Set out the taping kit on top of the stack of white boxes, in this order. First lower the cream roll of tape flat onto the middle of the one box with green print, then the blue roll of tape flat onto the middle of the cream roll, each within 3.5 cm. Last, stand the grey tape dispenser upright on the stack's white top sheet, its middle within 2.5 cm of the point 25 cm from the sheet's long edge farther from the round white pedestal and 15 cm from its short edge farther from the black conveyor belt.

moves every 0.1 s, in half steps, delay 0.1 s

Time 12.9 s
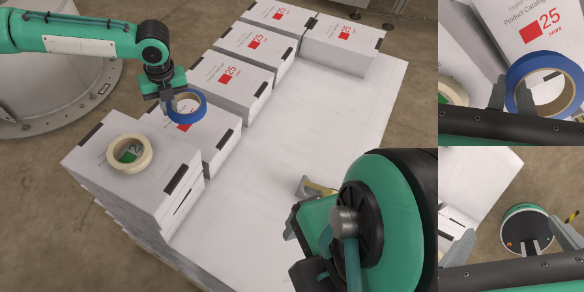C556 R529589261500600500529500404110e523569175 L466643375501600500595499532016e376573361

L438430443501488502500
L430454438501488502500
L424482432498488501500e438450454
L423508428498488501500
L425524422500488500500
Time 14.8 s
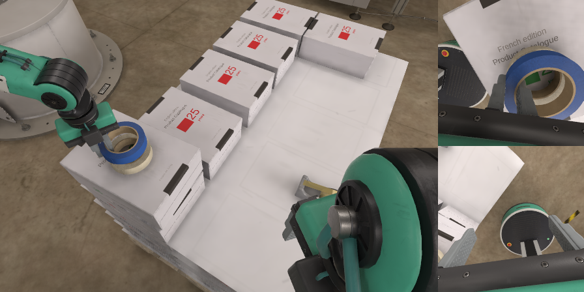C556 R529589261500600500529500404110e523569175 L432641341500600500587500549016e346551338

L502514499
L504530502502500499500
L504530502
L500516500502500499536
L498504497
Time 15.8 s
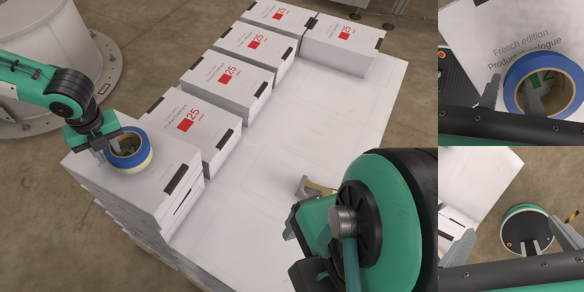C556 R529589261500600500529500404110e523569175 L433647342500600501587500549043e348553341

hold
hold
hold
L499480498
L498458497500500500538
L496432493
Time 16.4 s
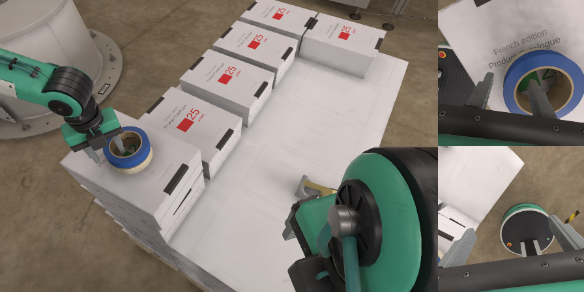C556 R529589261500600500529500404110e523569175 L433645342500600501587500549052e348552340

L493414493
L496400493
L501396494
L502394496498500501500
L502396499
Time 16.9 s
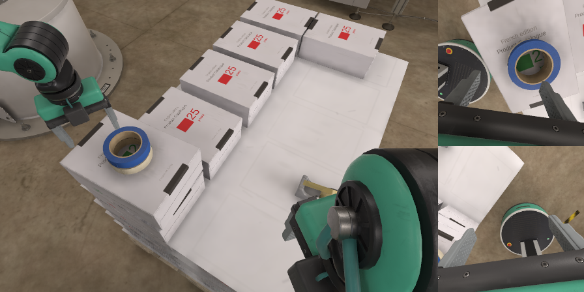C556 R529589261500600500529500404110e523569175 L432621341500600501587499549090e341547332

L504398500
L503400498e505488492
L502402499e504510514
L499408503
L498428504
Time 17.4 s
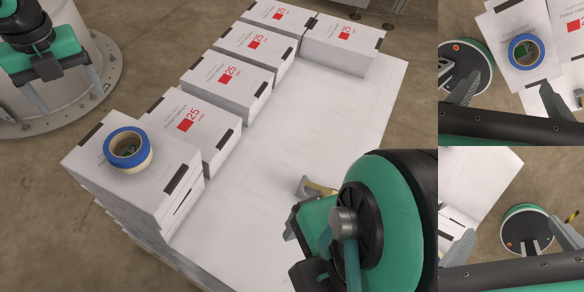C556 R529589261500600500529500404110e523569175 L433594341500600500587500548090e340545329

L497452499e509492499
R500498496 L500474496
L499490498
hold
hold
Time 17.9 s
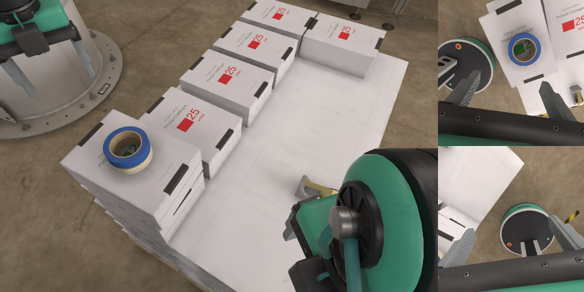C556 R529589261500600500529500404110e523569175 L433585341500600500587500549090e341543329

hold
L501498497
L502500503498498497500
L506506510496496493500
L509510518492494491500
L514514526488492489500e505534530
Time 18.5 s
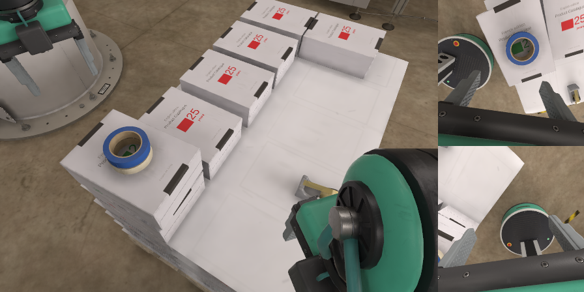C556 R529589261500600500529500404110e523569175 L434587343503600498586499550090e341545330

L519518533487490487500
L524524537486490485500e507548541
L528530541483488485500e510556546
L534538547479484482500e515564550
L541546550478484483500e519568549
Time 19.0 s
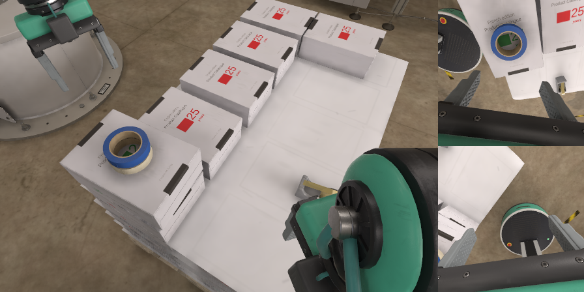C556 R529589261500600500529500404110e523569175 L440593354517597484581496559090e342556339

L549556552478482483500e526574552
L557566552476482484500e533578552
L564574552474482486500e543584553
L572584547474482488500e551586551
L582592540475482490500e562588549
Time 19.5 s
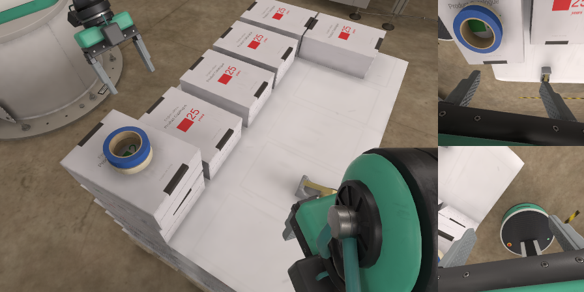C556 R529589261500600500529500404110e523569175 L456611368534588466569501572090e350576352

L590600533476482492500e571586545
L598606523476482496500
L605608512478484500500
L609612500481486500500
L614614489485488502500e605574521
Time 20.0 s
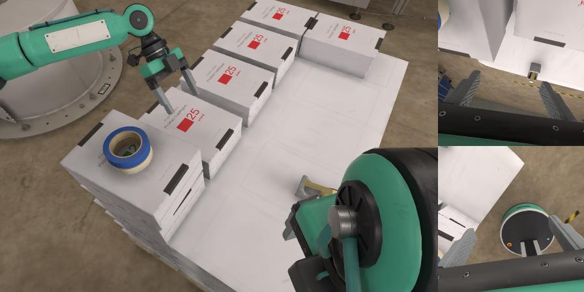C556 R529589261500600500529500404110e523569174 L481639375543577453558516580090e369597363

L619610479489488505500e616562514
L620600469493490507500
L616596459495492508500e619544498
L615590453500494507500e622532491
L612578453504496507500e622522484
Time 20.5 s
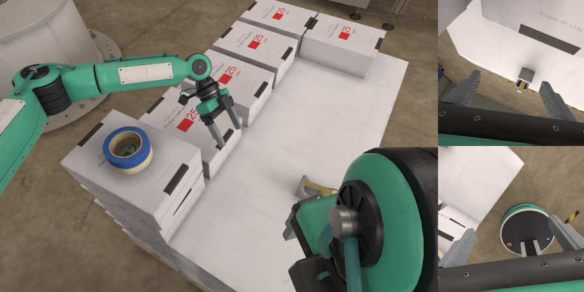C556 R529589261500600500529500404110e523569175 L513668368543575449550527582090e399614366

L607570451510496508500e618518477
L602558452511496507500e614510470
L596546453513498506500e611504465
L589536458517500504500e601498462
L582526462518500503500e593494460
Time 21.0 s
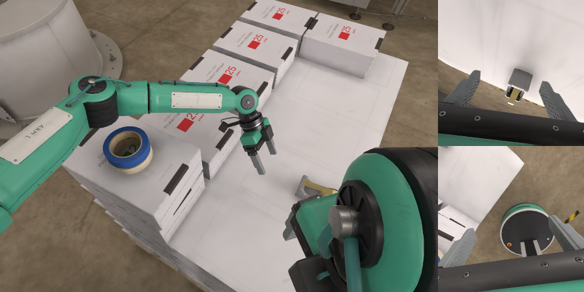C556 R529589261500600500529500404110e523569175 L541685356538582457546524585090e429617360

L576516466517500501500e583490459
L570508468518500498500
L563502472518500498500e567488460
L556496476518500498500
L549492481515500498500e555484463
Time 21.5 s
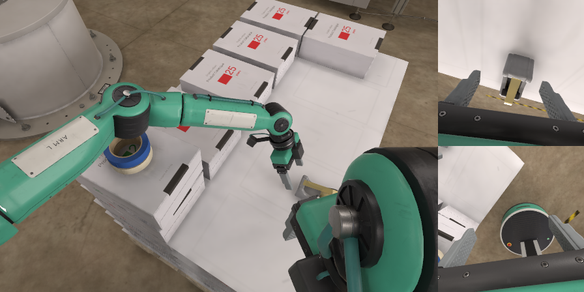C556 R529589261500600500529500404110e522569175 L560689348538588470547510588090e450614350

L540490484513500499500
L533488489511500498500
L522490491508500497500
L513494494506500498500
L507494496
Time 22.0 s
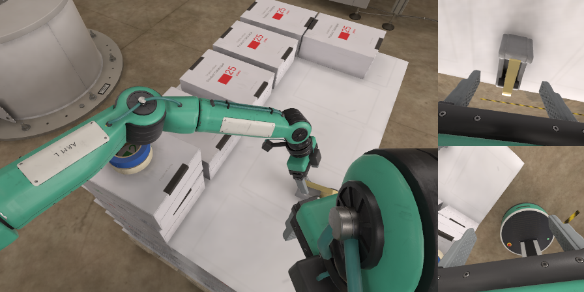C556 R529589261500600500529500404110e523568175 L570687345539589478547501588090e459611344

hold
hold
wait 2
L505508492502500499500
L512522490
L519542488e535532461
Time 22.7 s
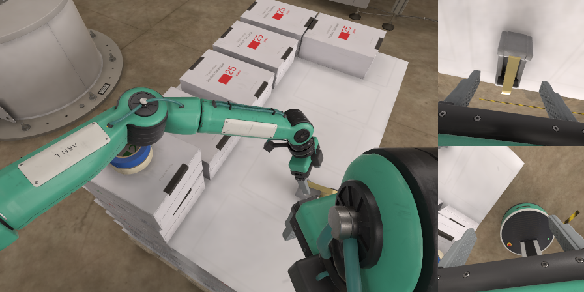C556 R529589261500600500529500404110e523568175 L571688345539590479547500588090e461611342

L521556489
L515564490
L507562493
L502548496
L499532498
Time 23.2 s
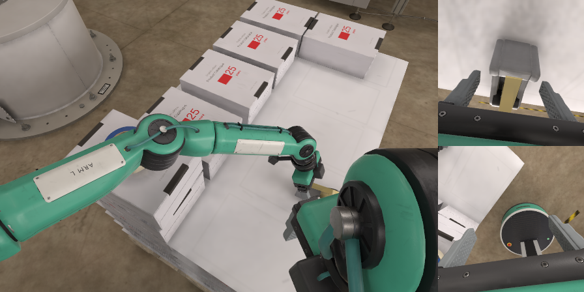C556 R529589261500600500529500404110e522569175 L576703343539590479547500588090e468622332

L497514499
L496502498
hold
L496496498502500499460
L498496497500500500460
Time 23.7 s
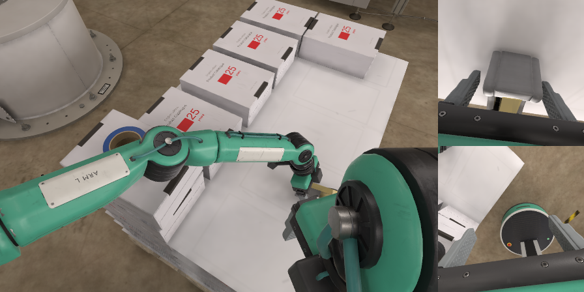C556 R529589261500600500529500404110e522569175 L576708343539590479547500588090e470626329

L498496497500500500460
L498496497500500500460
L497496499500500500490
L497496499502500499490
L496496498502500499490
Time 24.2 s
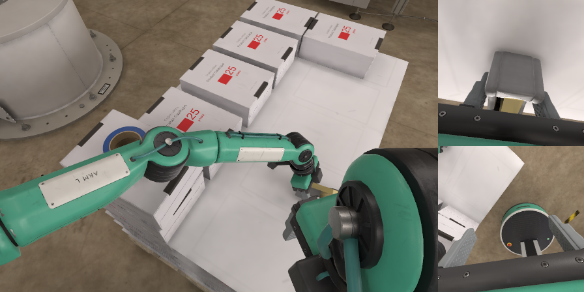C556 R529589261500600500529500404110e522569175 L576708343539590479547500588058e470626329

hold
hold
hold
L499496498
hold
hold
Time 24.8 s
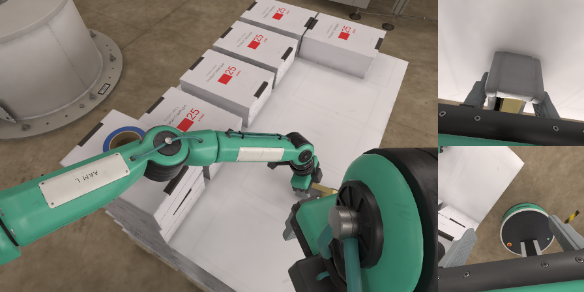C556 R529589261500600500529500404110e522569175 L576708343539590479548500588058e470626329

L486478490500502500500
L474460481500508500500
L466446476501520497500e466458547
L460442474499530498500
L458446475499536498500
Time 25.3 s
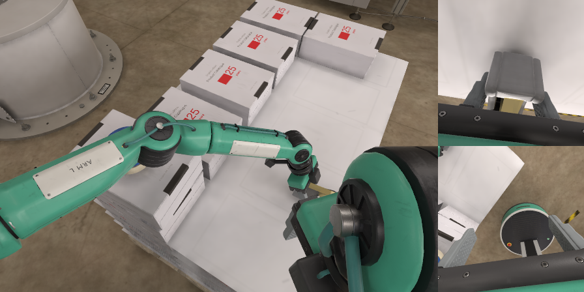C556 R529589261500600500529500404110e523568175 L571703340537590477553500585058e464620337

L458456475499538498500
L460462474499538498500
L460466474499538498500
L458466475497538499500
L457468477497538499500e489490512
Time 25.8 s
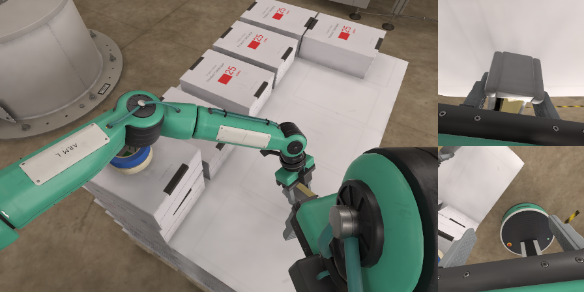C556 R529589261500600500529500404110e523568175 L560694334527590466579499561058e457614345

L456472476499538498500
L457476473499536498500
L456478468499538498500
L459480469497538499500
L457486470497538499500
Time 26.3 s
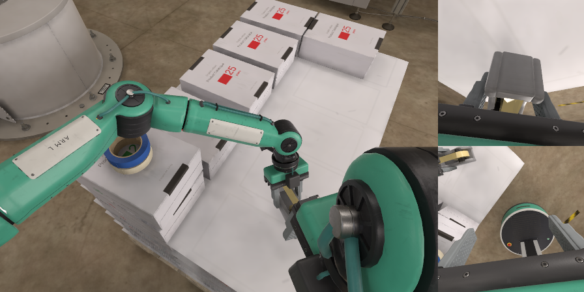C556 R529589261500600500529500404110e522569175 L549689327514590459595500531058e452612349

L455494474497538499500e497500502
L453498475500536500500
L455502474500536500500
L455510474498538501500
L454520477498538501500
